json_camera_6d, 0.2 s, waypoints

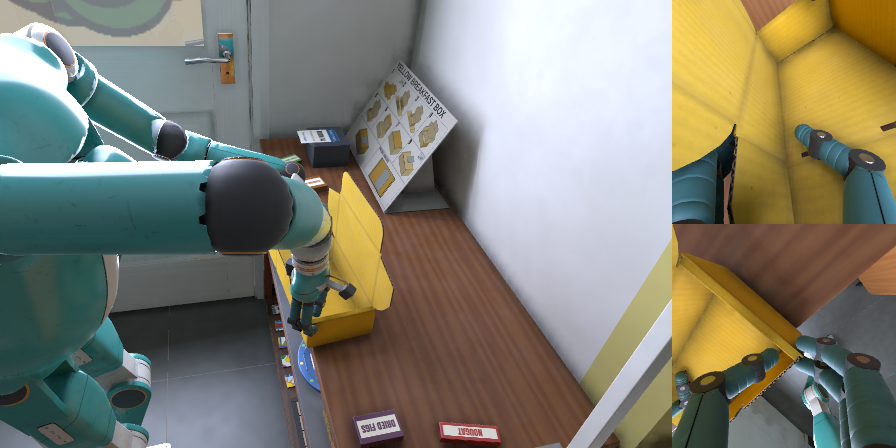R -42 173 922, 0 73 68, -44 61 -66, 16, tips 0 -13 142, 12 20 146, -12 19 145. L -11 80 1126, 42 84 -35, -86 49 15, 30, tips 0 19 142, 12 -30 147, -12 -26 146. Base. Camera 1533, 8 -79 -61
{"right": {"position": [-0.042, 0.173, 0.922], "rotation": [0.896, 0.303, -0.324, -0.444, 0.608, -0.658], "gripper": 0.016, "thumb": [0.000, -0.013, 0.142], "index": [0.012, 0.020, 0.146], "middle": [-0.012, 0.019, 0.145]}, "left": {"position": [-0.011, 0.080, 1.126], "rotation": [-0.301, -0.234, -0.924, -0.856, 0.494, 0.153], "gripper": 0.030, "thumb": [0.000, 0.019, 0.142], "index": [0.012, -0.030, 0.147], "middle": [-0.012, -0.026, 0.146]}, "base": [0.000, 0.000, 0.000]}

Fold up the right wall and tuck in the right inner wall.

{"right": {"position": [-0.031, 0.157, 0.903], "rotation": [0.869, 0.353, -0.346, -0.494, 0.594, -0.635], "gripper": 0.042, "thumb": [0.000, -0.027, 0.144], "index": [0.012, 0.030, 0.146], "middle": [-0.012, 0.033, 0.146]}, "left": {"position": [-0.013, 0.088, 1.134], "rotation": [-0.305, -0.219, -0.927, -0.854, 0.494, 0.164], "gripper": 0.037, "thumb": [0.000, 0.029, 0.145], "index": [0.012, -0.025, 0.146], "middle": [-0.012, -0.026, 0.146]}, "base": [0.000, 0.000, 0.000]}
